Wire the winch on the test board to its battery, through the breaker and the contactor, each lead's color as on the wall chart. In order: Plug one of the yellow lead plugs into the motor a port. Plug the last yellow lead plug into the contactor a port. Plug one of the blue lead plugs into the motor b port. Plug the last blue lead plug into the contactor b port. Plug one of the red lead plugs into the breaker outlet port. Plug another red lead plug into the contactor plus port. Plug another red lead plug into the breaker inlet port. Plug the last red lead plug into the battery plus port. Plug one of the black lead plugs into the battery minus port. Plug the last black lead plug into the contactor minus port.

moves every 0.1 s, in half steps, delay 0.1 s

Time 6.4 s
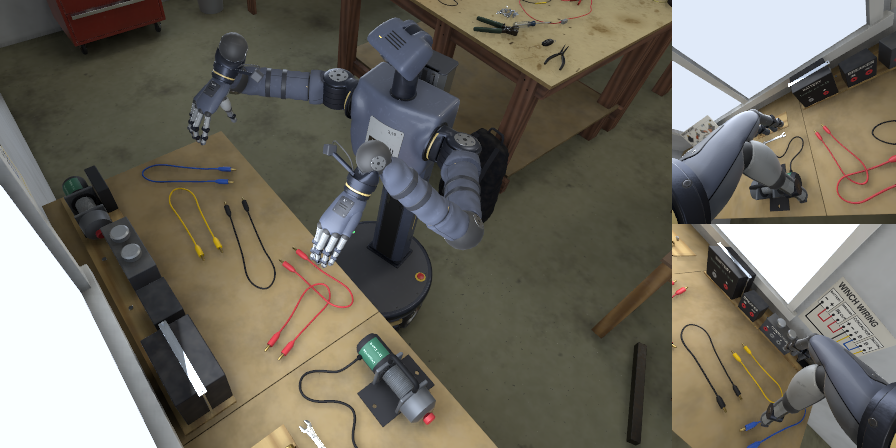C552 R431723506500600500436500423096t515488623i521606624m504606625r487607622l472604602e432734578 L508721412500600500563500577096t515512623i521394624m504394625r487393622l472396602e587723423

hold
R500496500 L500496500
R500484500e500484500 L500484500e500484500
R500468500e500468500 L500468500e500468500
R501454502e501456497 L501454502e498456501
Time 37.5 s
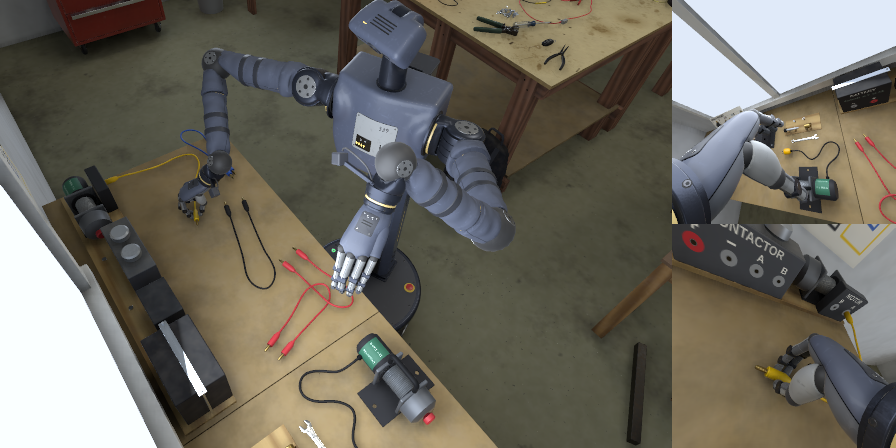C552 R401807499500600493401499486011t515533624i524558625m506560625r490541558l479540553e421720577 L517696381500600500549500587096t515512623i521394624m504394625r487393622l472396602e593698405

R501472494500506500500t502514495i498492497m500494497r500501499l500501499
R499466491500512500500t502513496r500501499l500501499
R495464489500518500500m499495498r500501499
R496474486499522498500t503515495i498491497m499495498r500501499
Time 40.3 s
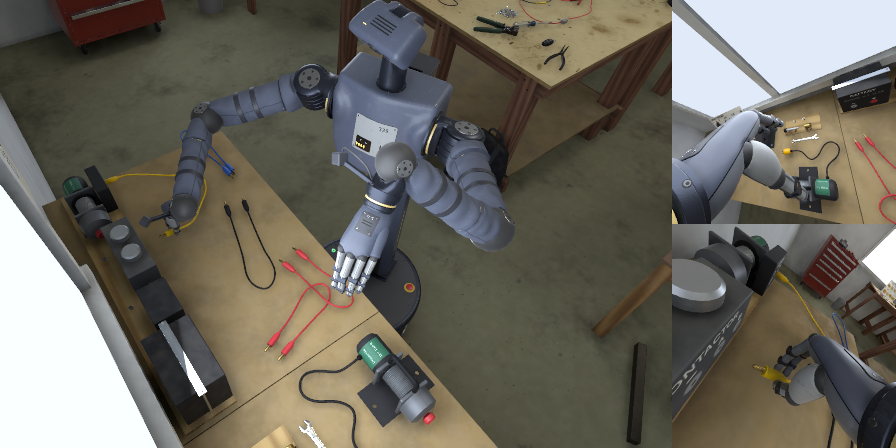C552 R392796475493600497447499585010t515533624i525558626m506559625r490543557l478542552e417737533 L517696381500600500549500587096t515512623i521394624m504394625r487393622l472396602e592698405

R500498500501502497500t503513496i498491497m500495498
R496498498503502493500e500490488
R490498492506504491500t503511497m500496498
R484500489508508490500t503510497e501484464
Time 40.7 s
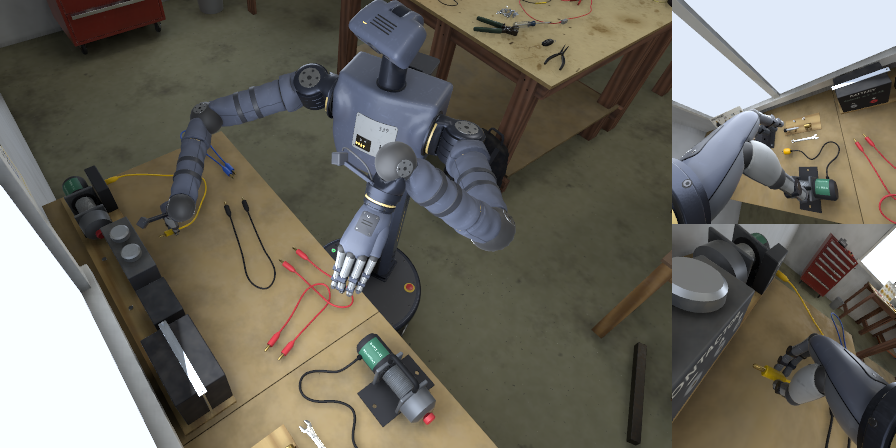C552 R391796474497600498448500586010t515533624i525558626m507558625r490543556l478542551e417736532 L517696381500600500549500587096t515512623i521394624m504394625r487393622l472396602e593698405

R480500487510508486500i498492498m499497499e502480454
R475496483510508486500t503509498m499498499e506480449
R475496483509508488500e509480447
R474496481506506491500t503508498i498493497
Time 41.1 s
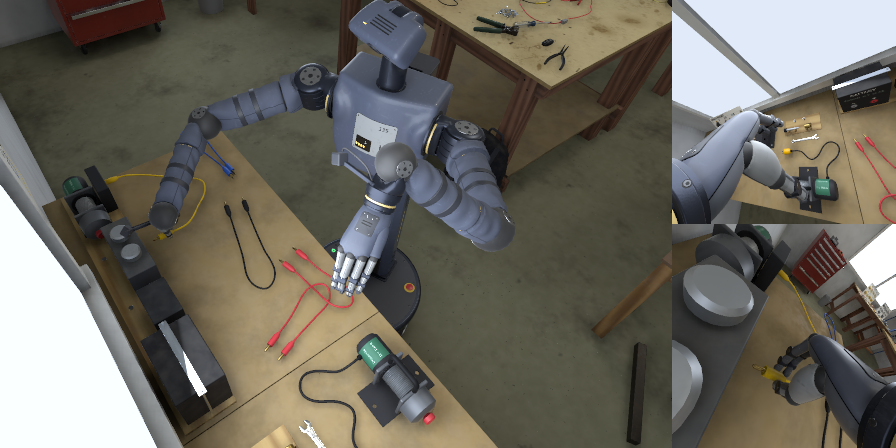C552 R387796471507600506454498589010t515533624i524558626m506558625r490543556l478542551e418732522 L517696381500600500549500587096t515512623i521394624m504394625r487393622l472396602e593698405

R478496483t503507498m500499500
R485498488t503506498i498494498m501500500r500499501l500500501
R491498494r500499502l500499502
Rt503508498m500499500
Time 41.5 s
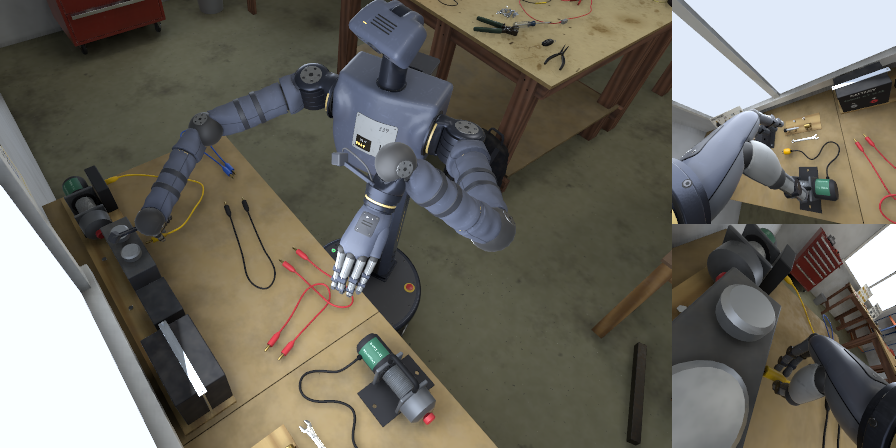C552 R382795468510599508456497590011t516532624i524558626m506558625r490543557l478542551e420730514 L517696381500600500549500587096t515512623i521394624m504394625r487393622l472396602e593698405

Rt503509498i499493498
Rt503510497m499498499r500501499l500501499
Rt502509498i499492497
R499502498502500499500t502507498i498493497m500499499
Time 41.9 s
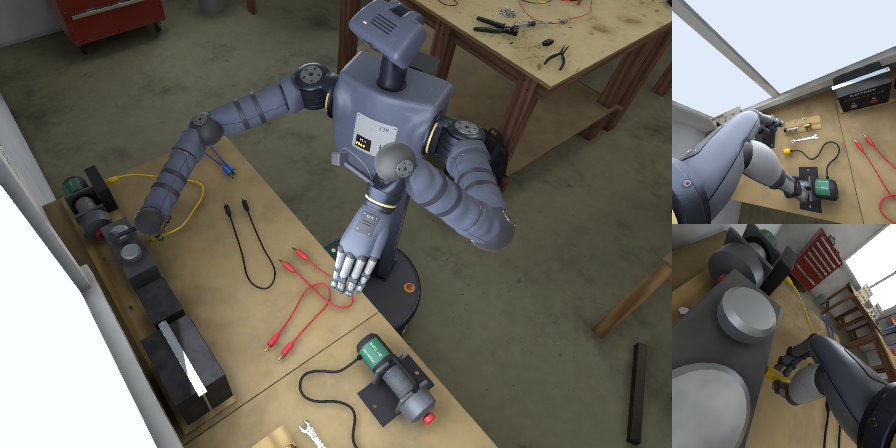C552 R382795468510599508455497589010t516533624i524558626m506558625r490543557l478541552e420730514 L517696381500600500549500587096t515512623i521394624m504394625r487393622l472396602e593698405

R496504498502498496500l501500500
R493504497502498496500t503507498i498494498r500499500
R492502495502498496500t503510498i499493498
R492502495t503512497i499492498m500498500
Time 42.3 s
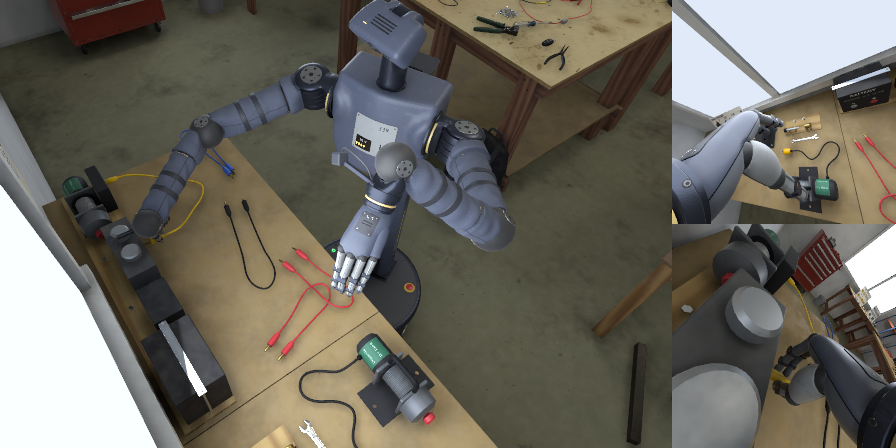C552 R381796468512599510454497589011t515533624i524558626m506558624r490542557l478542552e421731512 L517696381500600500549500587096t515512623i521394624m504394625r487393622l472396602e593698405

R493502493502500499500i498491497r500501499l500500499
R494500494t503509497i498491497
R494500494t503507498i498492497m500499499
Rt502505499i499493498r500500501l500500501
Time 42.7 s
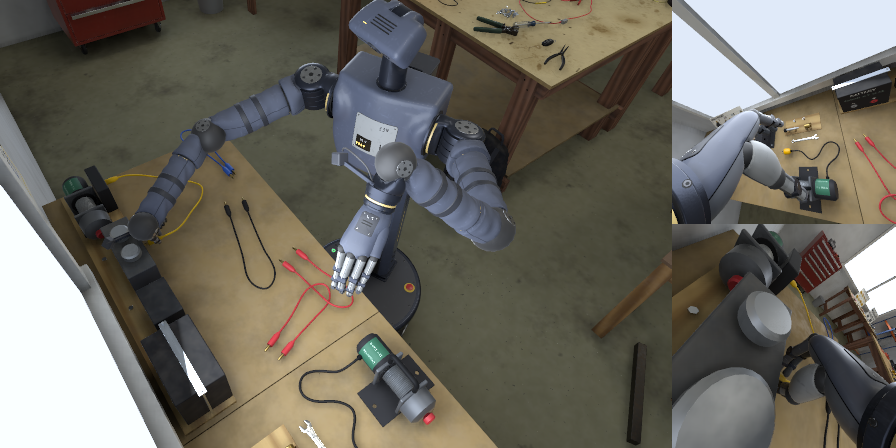C552 R380796466513599511454497589010t515533624i524558626m506558625r490543556l478542551e423731508 L517696381500600500549500587096t515512623i521394624m504394625r487393622l472396602e593698405

Rt502504499i499494498m500501500r500499502l501499502
R497500499
Rm500499500r500499502l501499502
hold
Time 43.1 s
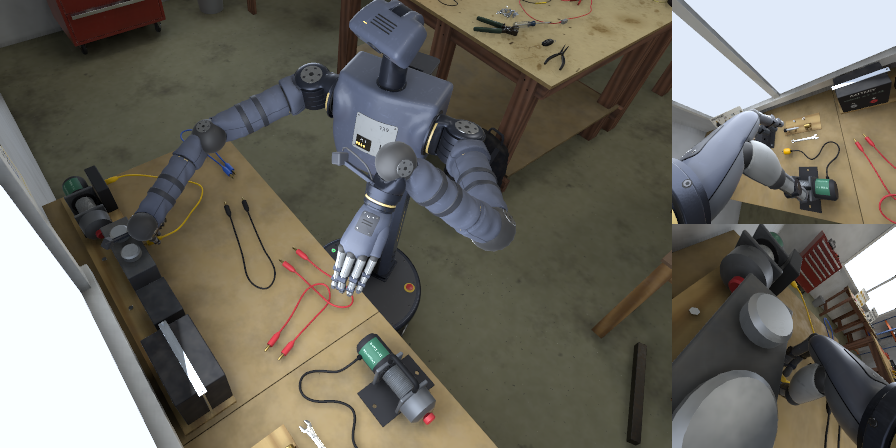C552 R379796466513599511454497589011t515532625i524558626m506559625r490542558l479541553e423731507 L517696381500600500549500587096t515512623i521394624m504394625r487393622l472396602e593698405

Rt503513496i498491497m500495498r500499502
R497498495t505524491i497486495m499491496r500500501
R494498494t506532485i496481492m499488493r500501499l500501499
R491498494m499488494r500501497l500501498
R491500494498498501500t507531486i496480491m500487493
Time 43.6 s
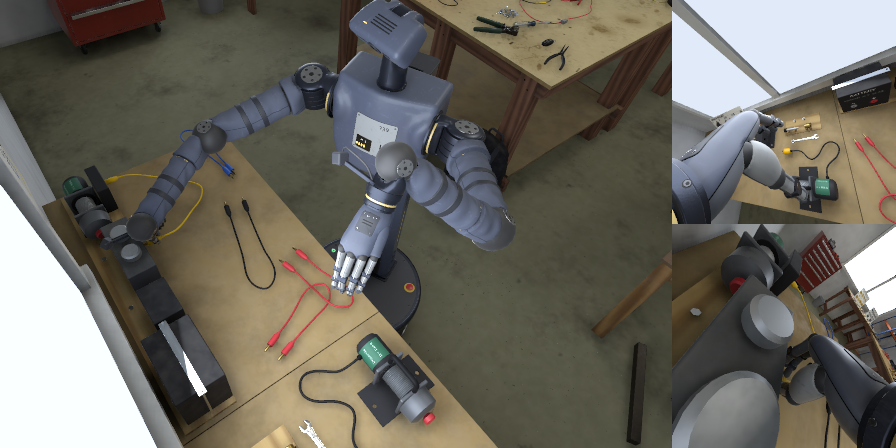C552 R379796466513599511454496589008t514534624i524558626m506557624r490542560l479541554e424731506 L517696381500600500549500587096t515512623i521394624m504394625r487393622l472396602e593698405

R493500493496496505500i495480491r499501498l500501498
R494500494495496508500r499501498
R494500494494494509500
R494500494493494507500
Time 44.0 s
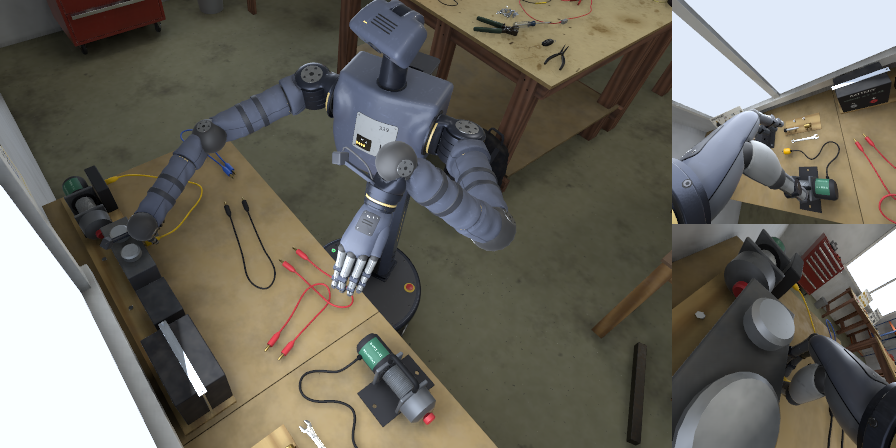C552 R378796465510599509453497588008t514535624i524558626m507557624r490543557l478542551e423730507 L517696381500600500549500587096t515512623i521394624m504394625r487393622l472396602e593698405

R494500494494496506500
hold
hold
R495500496498498501500t510530486
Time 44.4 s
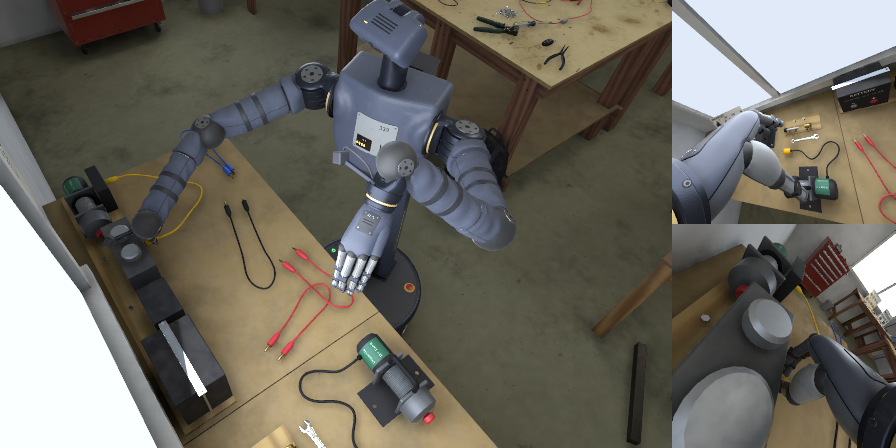C552 R378796465506600506450498587008t513535624i522558626m507557624r489543556l478542551e422730510 L518696382500600500549500587096t515512623i521394624m504394625r487393622l472396602e593698405

hold
hold
R495500496494500501500
R493500497489498502500
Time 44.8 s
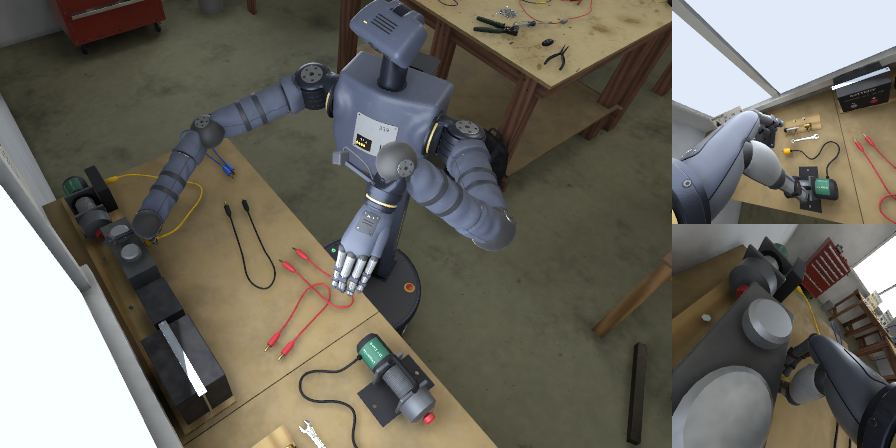C552 R378796465506600506450498586008t513535624i522558626m507557624r489543556l478542551e421730511 L518696381500600500549500587096t515512623i521394624m504394625r487393622l472396602e593698405

R493500497488496500500
R491500496487496501500
R491500496487498501500
R491498494490498504500
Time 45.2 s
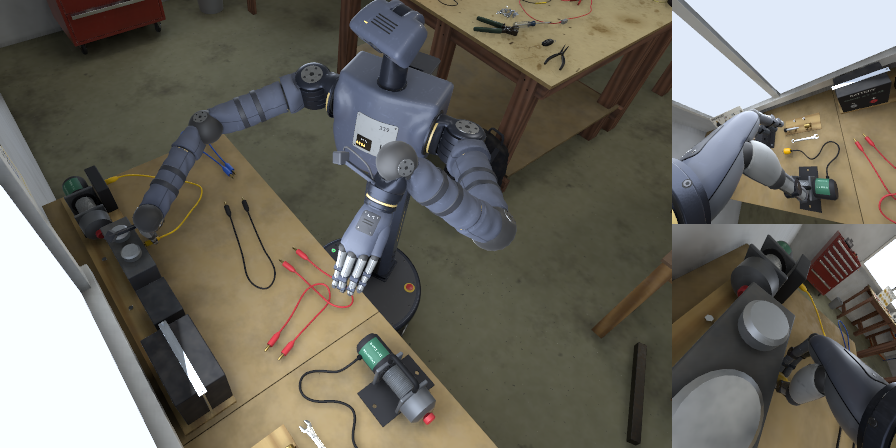C552 R377796465506600499448504585008t513535624i522558626m507557624r489543556l478542551e419730516 L518696382500600500549500587096t515512623i521394624m504394625r487393622l472396602e593698405

R492500491499498506500
R491500489507500507500
R492502486511500510500
R490502487509500511500
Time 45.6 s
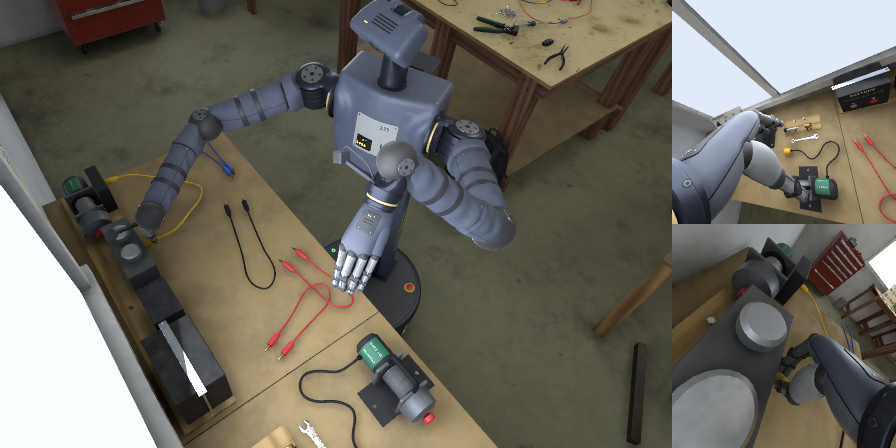C552 R377795465503600499447503585008t513535624i521558626m507557625r489543556l478542551e419730516 L518696382500600500549500587096t515512623i521394624m504394625r487393622l472396602e593698405

R490502487509500511500t511530486m498485492
R490502487508500509500
R490502487506500506500
R489502490
